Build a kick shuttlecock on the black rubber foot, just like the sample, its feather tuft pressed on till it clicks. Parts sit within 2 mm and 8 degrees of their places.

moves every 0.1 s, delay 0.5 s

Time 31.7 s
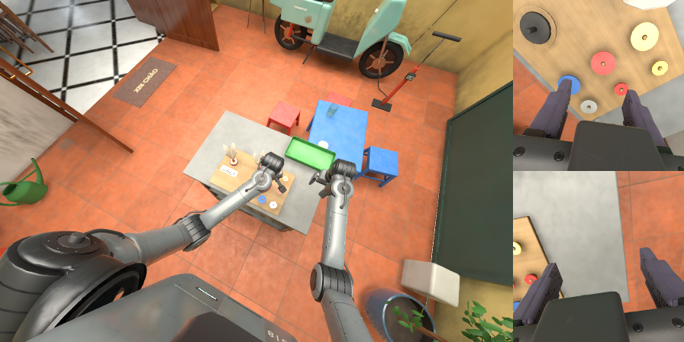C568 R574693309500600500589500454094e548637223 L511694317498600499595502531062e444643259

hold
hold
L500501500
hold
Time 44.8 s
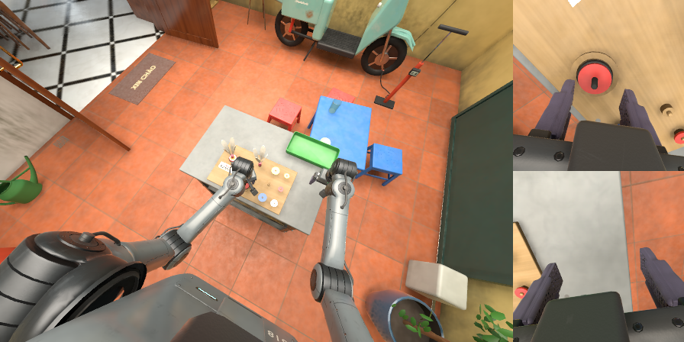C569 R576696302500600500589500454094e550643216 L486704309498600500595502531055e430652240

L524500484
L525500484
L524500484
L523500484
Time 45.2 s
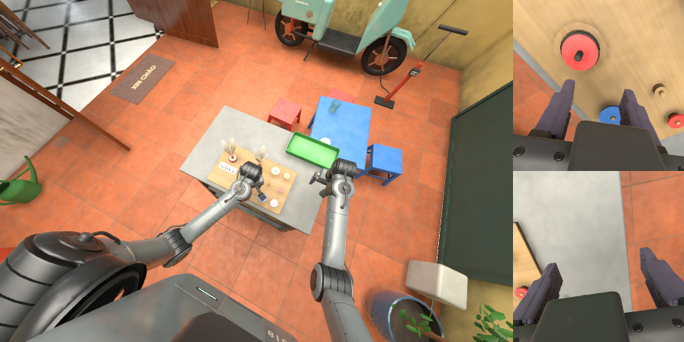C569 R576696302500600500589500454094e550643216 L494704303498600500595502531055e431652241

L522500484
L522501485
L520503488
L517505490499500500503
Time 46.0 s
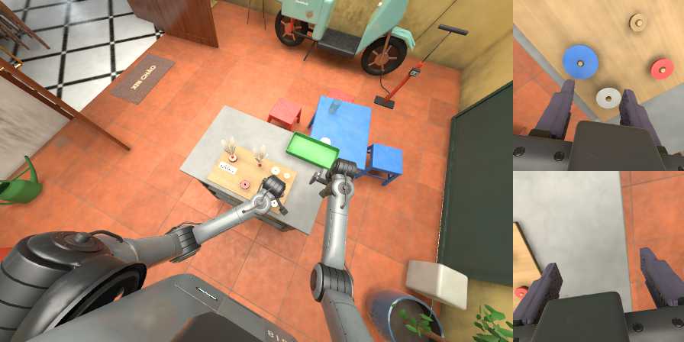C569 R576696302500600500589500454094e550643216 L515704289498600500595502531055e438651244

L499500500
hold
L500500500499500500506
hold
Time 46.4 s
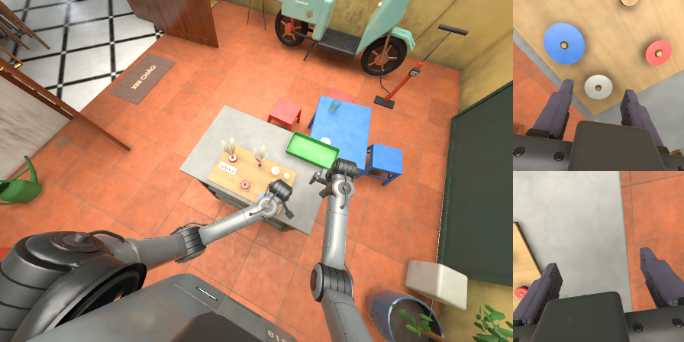C569 R576696302500600500589500454094e550643216 L520707286498600499595502531058e443650244

hold
L500500500
hold
hold
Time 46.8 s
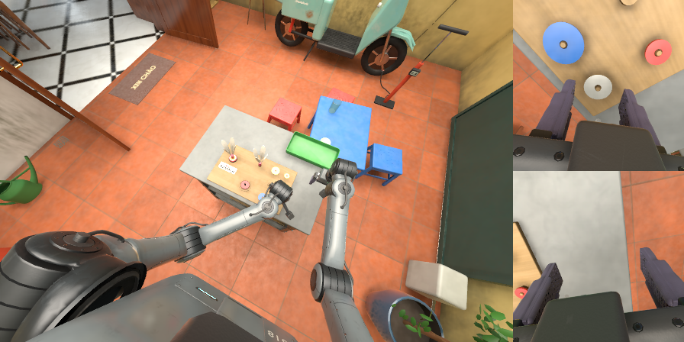C569 R576696302500600500589500454094e550643216 L520707286498600500595502531054e443650244

L500503500
L500507500500500500497
L499509500500500500507
L499509501500500499505
L499508501
L500506499500500500506
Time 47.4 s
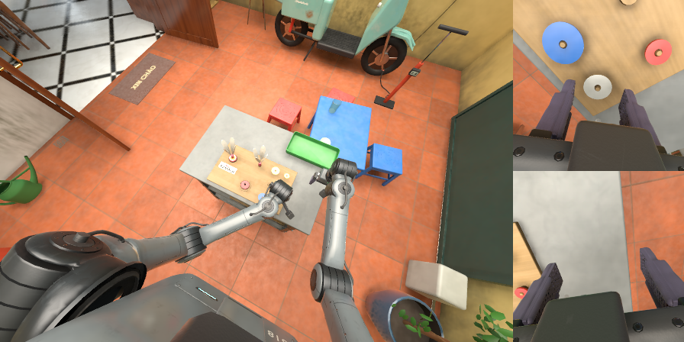C569 R576696302500600500589500454094e550643216 L520708286498600499595502531054e443650243

hold
hold
hold
L500500500500500500495
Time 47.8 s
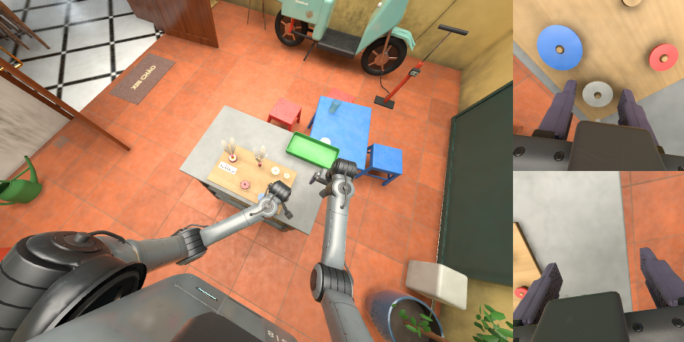C569 R576696302500600500589500454094e550643216 L520711287499600499595502531051e444650242

hold
L500500500500500500495
hold
L500500500500500500495
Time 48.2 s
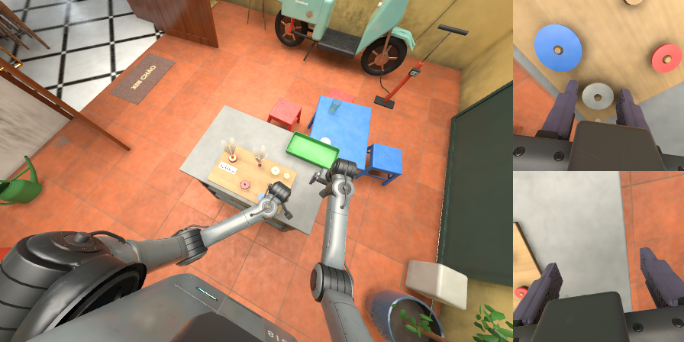C569 R576696302500600500589500454094e550643216 L520712286498600499595502531047e444650242

hold
hold
hold
L500500500500500500495
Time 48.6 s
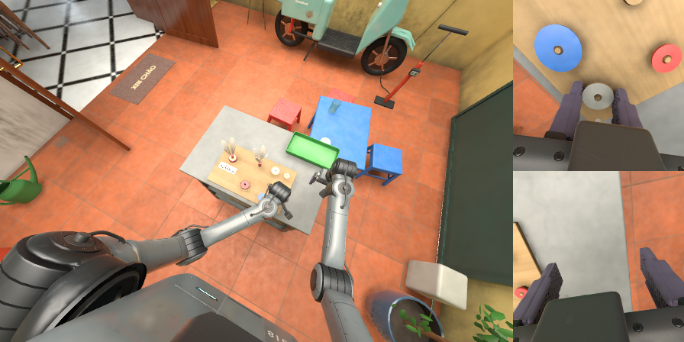C569 R576696302500600500589500454094e550643216 L520712286498600499595502531037e444650242

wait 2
L500499500
L500497500
L500495500
L500493500
L499490501
L498487502
L494487505
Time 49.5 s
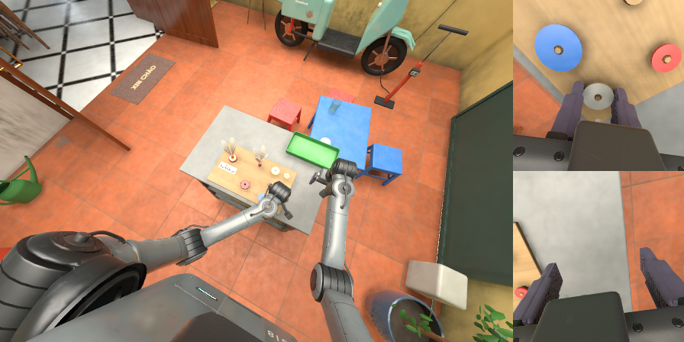C569 R576696302500600500589500454094e550643216 L520712286498600499595502531035e444650242

L489490508
L485494510
L482498510
L481500511
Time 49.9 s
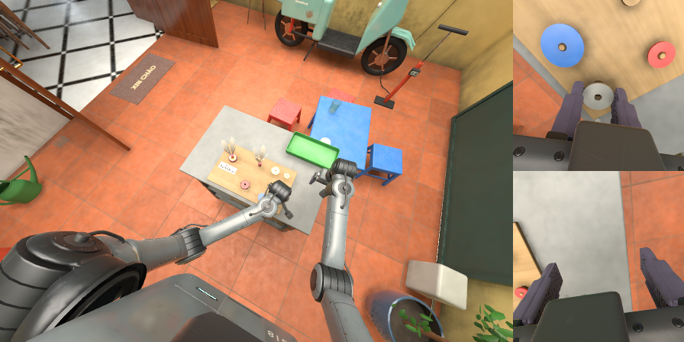C569 R576696302500600500589500454094e550643216 L520708287498600499595502531035e443651243

L481500512
L480500513
L479500513
L478499512
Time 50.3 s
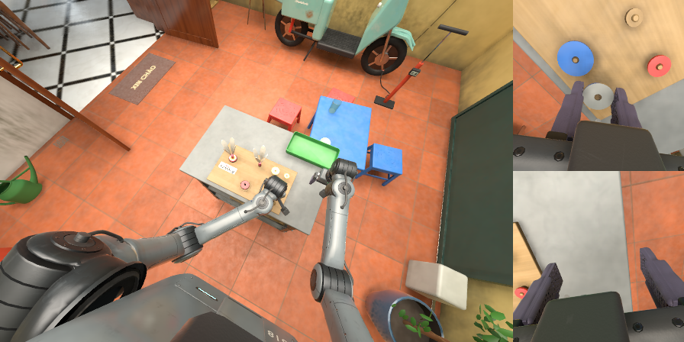C569 R576696302500600500589500454094e550643216 L514704290499600499595502531035e440651244

L479499512
L480500513
L480500514
L481499513
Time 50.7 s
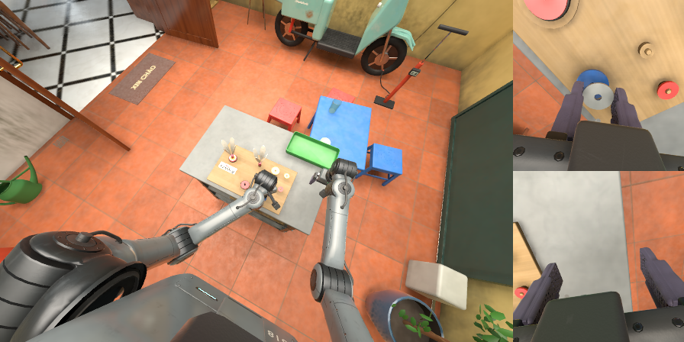C569 R576696302500600500589500454094e550643216 L506704296499600499595502531035e436651243

L482499512
L483500512
L484500511
L486501509
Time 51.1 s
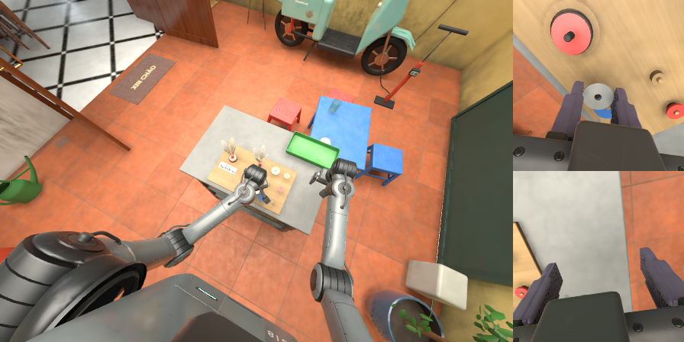C569 R576696302500600500589500454094e550643216 L495704302499600499595502531035e431652241

L487501508
L490503506
L493504504
L497505501
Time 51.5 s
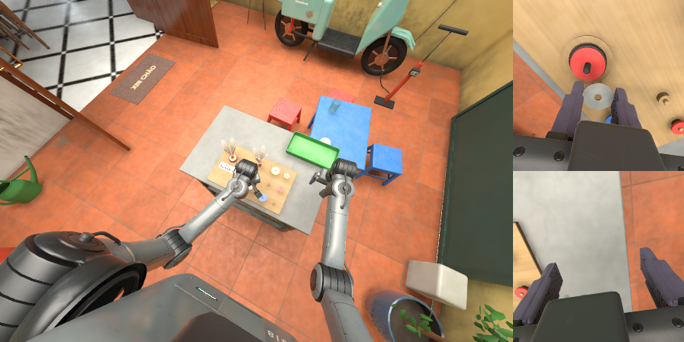C569 R576696302500600500589500454094e550643216 L488704307499600499595502531035e430652240

L500504500
hold
hold
hold
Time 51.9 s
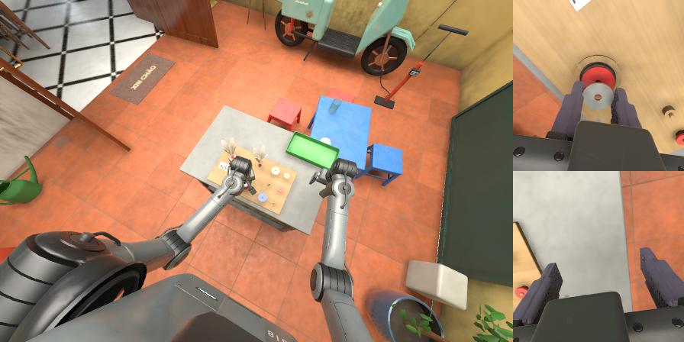C569 R576696302500600500589500454094e550643216 L483705310498600499595502531035e430652240

L501500500
L502500500
hold
L501501501
hold
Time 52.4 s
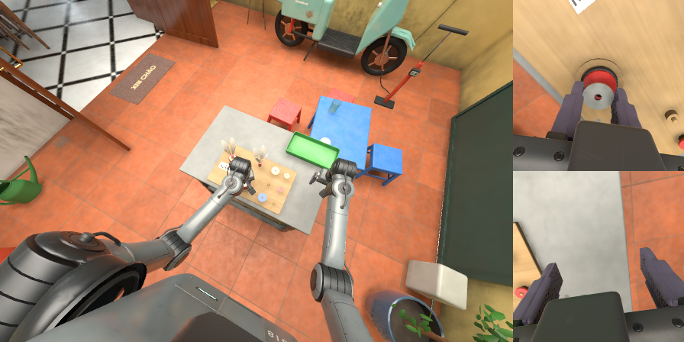C569 R576696302500600500589500454094e550643216 L483706310498600499595502531035e430652239

hold
hold
hold
L499500500
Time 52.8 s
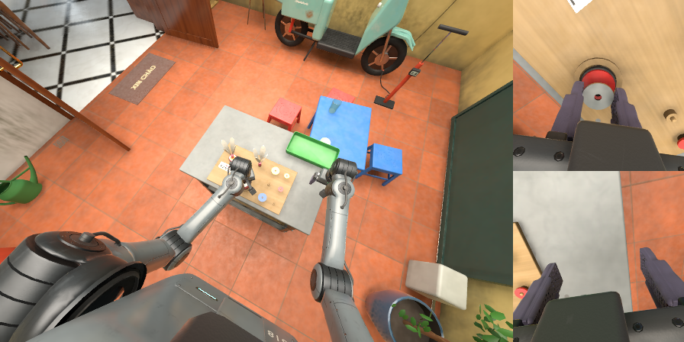C569 R576696302500600500589500454094e550643216 L483706310498600499595502531035e430652240

L499501500
L499502500
L500502500
L500502500
L500503500
L500504500
L501504500
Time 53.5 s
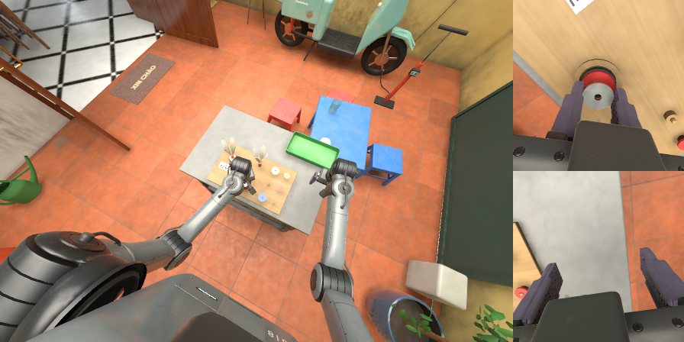C569 R576696302500600500589500454094e550643216 L483707311498600499595502531035e430652240

L501504500
L500504500
L499503500
L500502500
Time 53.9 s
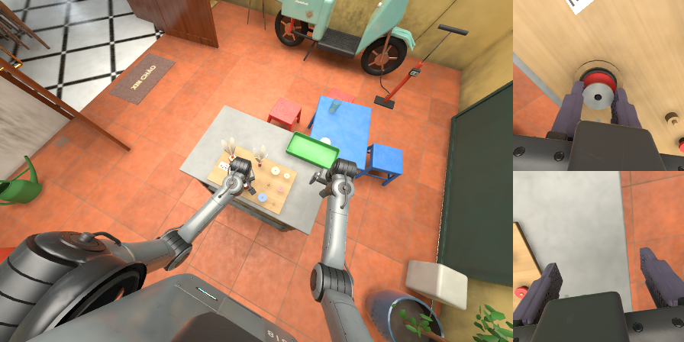C569 R576696302500600500589500454094e550643216 L483708311498600499595502531035e431652239

L500502500
hold
hold
hold
